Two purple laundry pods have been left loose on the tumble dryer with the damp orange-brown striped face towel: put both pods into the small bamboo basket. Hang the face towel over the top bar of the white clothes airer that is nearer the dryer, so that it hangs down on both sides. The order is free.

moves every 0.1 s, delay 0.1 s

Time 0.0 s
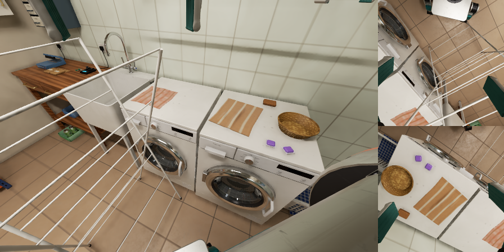C542 R594500355500600500406500465144e622473285 L488507300500600500406500465144e421469256

hold
R502501500
R508503501
R519509502500501500500
R533517502
R547526503501502499500
R560537503
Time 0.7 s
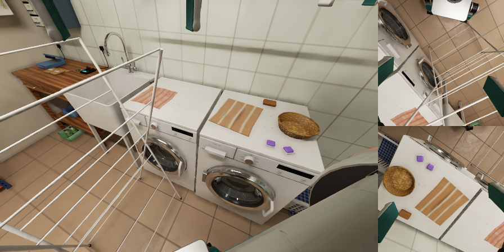C542 R600503356500600500406500466144e627476284 L488507300500600500406500465144e422469256

R569549503500501499500
R574563503499499499500e543540487
R574576503498497499500e543546488
R568589503497494499500
R558599503497491499500
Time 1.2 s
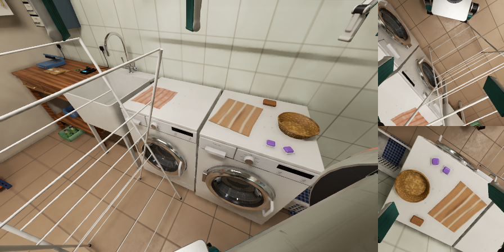C542 R626525357500600500406500465144e643492279 L488507300500600500406500465144e421469256

R545607505496487499500
R529611508496483499500
R511613511497480500500e523567511
R493610513498477500500e517568516
R477604515499475500500e511566519
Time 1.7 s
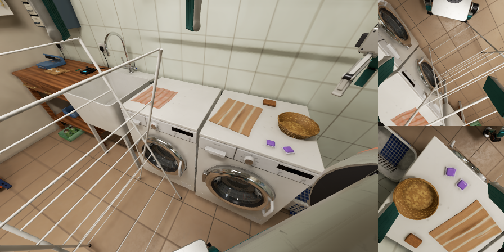C542 R641561359501600496413498451144e654512280 L488506300500600500406500465144e421469256

R464595517500473501500e504560524
R454584518501472501500e499555526
R448573518502473501500e495548526
R446560517503474501500
R449548514504477501500
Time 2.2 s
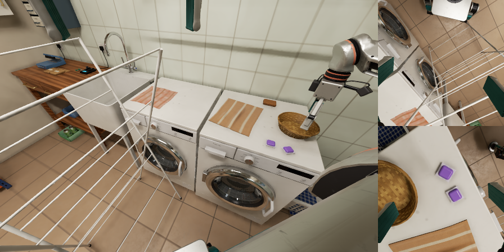C542 R629598365501600495435497424144e656535288 L488506300500600500406500465144e421469255

R455537511504481502500
R464527508503485502500e493517515
R475517506502490501500e496511510
R485509504e497504506
hold
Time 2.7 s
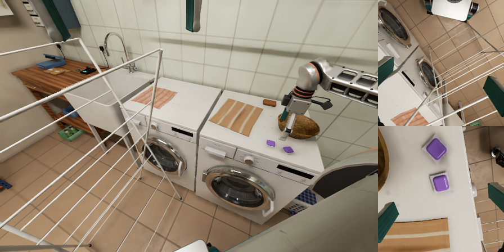C542 R612613369500600499456500410144e653546296 L488507300500600500406500465144e421469256

hold
hold
hold
hold
R501509500500500500474
R501520500500500500460
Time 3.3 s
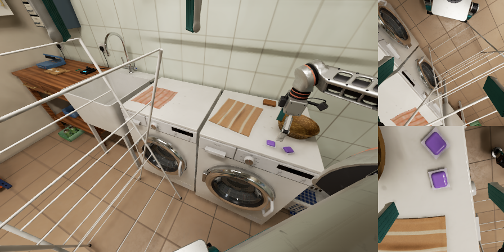C542 R611614370500600500458500409144e652546296 L488507300500600500406500465144e421469256

R502535500500500500460
R502545501500500501460
R502547501500500501460
R501543501500500501464
R501535500
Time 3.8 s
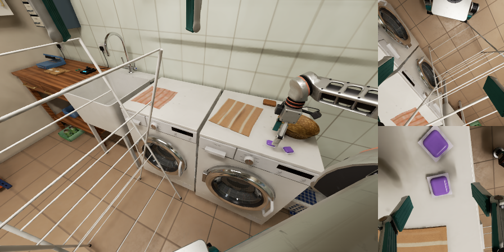C542 R611627370500600499458499409081e651550297 L488507300500600500406500465144e421469256

R500527500
R500517500
hold
hold
R500501500501500500460
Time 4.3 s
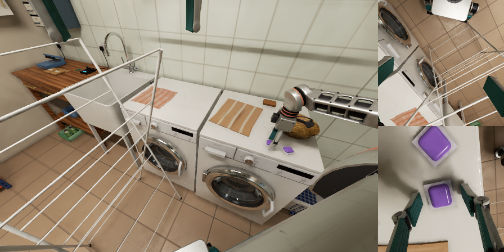C542 R611636370499600500458499409068e651552298 L488507300500600500406500465144e421469256

R500500500500500500460
R500500500500500500460
R500500500500500500460
R500500500500500500479
hold
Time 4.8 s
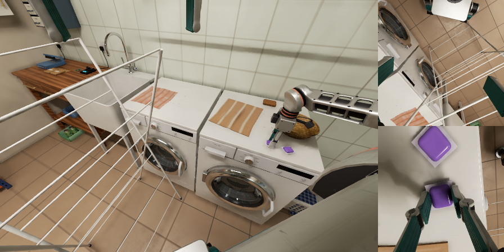C542 R611636370499600500458500409031e651552298 L488507300500600500406500465144e421469256

R500498500
R500490500
R500479501
R500466501500500500496
R500457500
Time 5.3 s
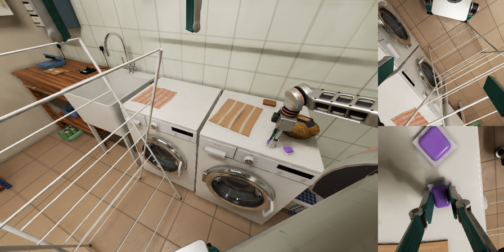C542 R611633370499600500458500409027e651550297 L488507300500600500406500465144e421469256

R500458500
R500465499
R500477500
hold
hold
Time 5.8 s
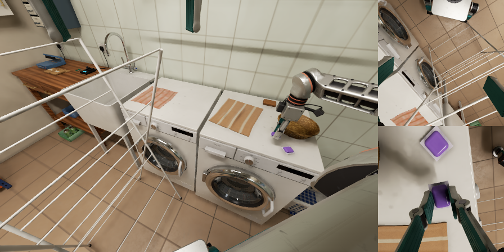C542 R611619370499600500458500409026e652547296 L488507300500600500406500465144e421469256

hold
hold
R511500506501498499500
R523500513501496499500
R539500523502494498500
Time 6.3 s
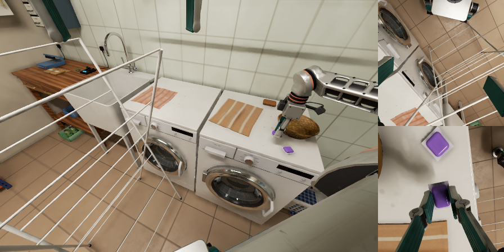C542 R613619371500600500459500409026e652547297 L488507300500600500406500465144e421469256

R550500530503492498500
R558500534504491497500
R562500535504490496500
R563500536504490496500
R563500536504489496500
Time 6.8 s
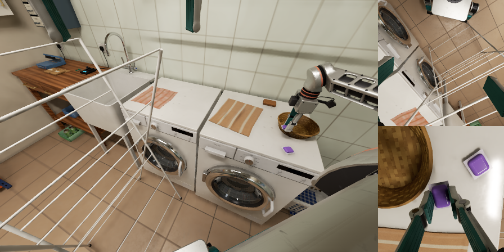C542 R635619384502600504470504405026e651549299 L488507300500600500406500465144e421469256

R563500537504489496500
R563501536504489496500
R559508534504490496500
R552517530504492496500
R536529521
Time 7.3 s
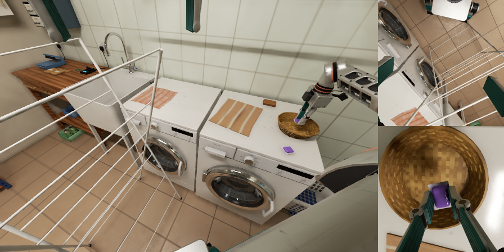C542 R656620396504600508483509402026e646554306 L488507300500600500406500465144e421469256

R520537512502497497500
R509537505
R503532502501499499528
R501521500
hold
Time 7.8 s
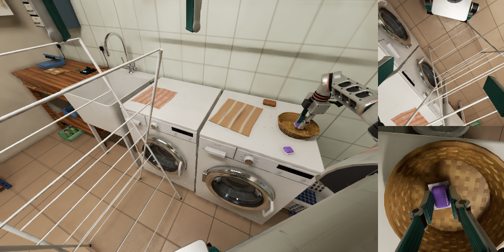C542 R663632400506599510487511401027e640560312 L488507300500600500406500465144e421469256

hold
R500501500
hold
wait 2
R500488500
R499475499
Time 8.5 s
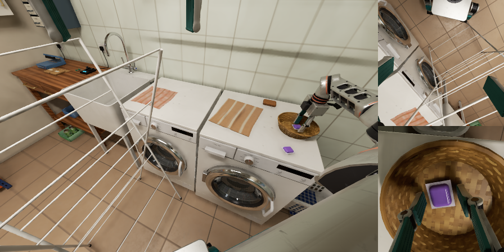C542 R663634400506599511487511401055e640561311 L488507300500600500406500465144e421469256

R494459493
R487452485499499500504
R476460472498497501500
R466474460496494502506
R458489450495492502500
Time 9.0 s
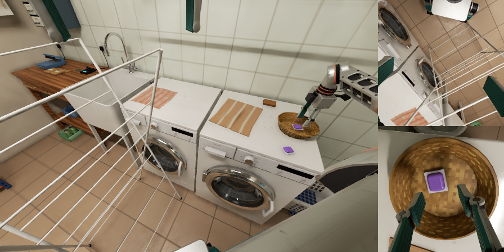C542 R657619394506599510489510401061e648552303 L488507300500600500406500465144e421469256

R454496446494492503503
R452500443494492503500
R452501443494492504500
R452502443495492504500e513468470
R454502445495493504504
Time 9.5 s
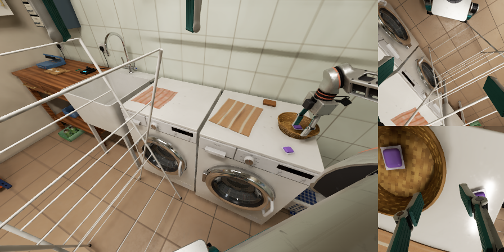C542 R641618376503600505499505400064e655542292 L488507300500600500406500465144e421469256

R460502452495494503500
R468501461496495503500
R478501475
hold
hold
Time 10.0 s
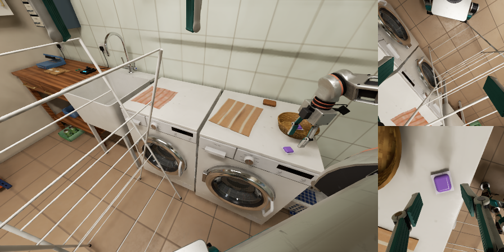C542 R628618360500600501506501400068e658533283 L488507300500600500406500465144e421469256

hold
R500500499
hold
R500502500
R501512501500499500500
R502525501500498500500
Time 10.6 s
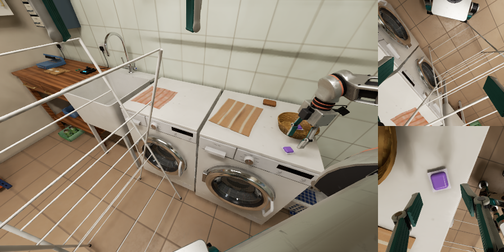C542 R628618359500600500506500400068e658533283 L488507300500600500406500465144e421469256

R503537501500497500500
R503543501500497500500
R502541500
R501533500
R500521500
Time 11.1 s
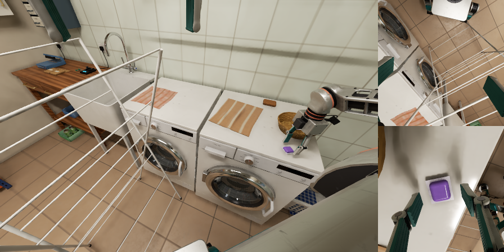C542 R629632359500600500510500400068e657536286 L488507300500600500406500465144e421469256

hold
hold
R500502500500500500460
R500501500500500500460
R500500500500500500460
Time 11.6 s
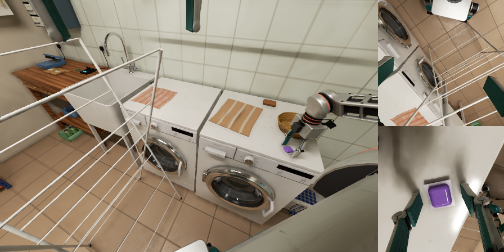C542 R629636359500600500510500400057e657538287 L488507300500600500406500465144e421469256

R500500500500500500467
hold
hold
hold
hold
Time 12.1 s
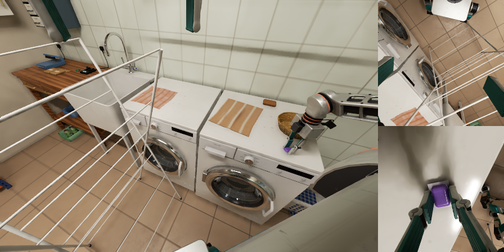C542 R629636359500600500510500400027e657538287 L488507300500600500406500465144e421469256

R500498500
R500490500500500500496
R500480500
R500466500
R500457500
R500458500
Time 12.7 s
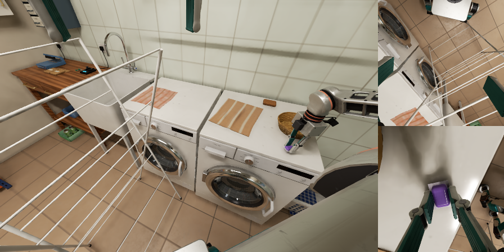C542 R629630360500600500510500400026e657535285 L488507300500600500406500465144e421469256

R500465500
R500477500
hold
R500495500
hold
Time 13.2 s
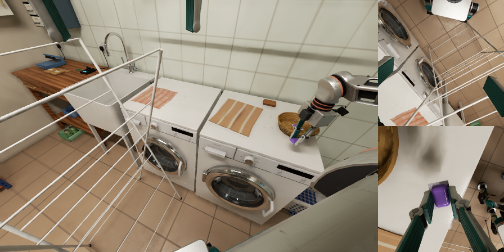C542 R629619359500600500510500400026e658532283 L488507300500600500406500465144e421469256

hold
hold
R507500512500499500500
R516500526500498500500
R526500543500496500500
R534501555500495499500
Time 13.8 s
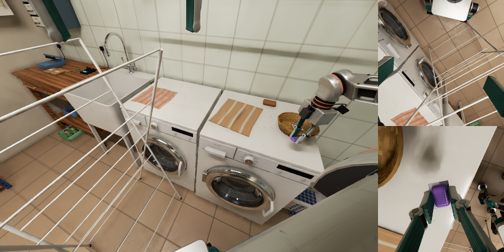C542 R630618362499600500510500401026e657534285 L488507300500600500406500465144e421469256

R538501562500495499500
R540502564501495499500
R538508562501495499500
R534516556501495499500
R523530540
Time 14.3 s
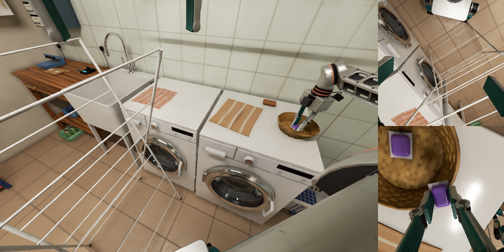C542 R644619385499600500517500401026e649551301 L488507300500600500406500465144e421469256

R513540523
R506541510
R503535504501499498528
R501523502
R501513501500500500500
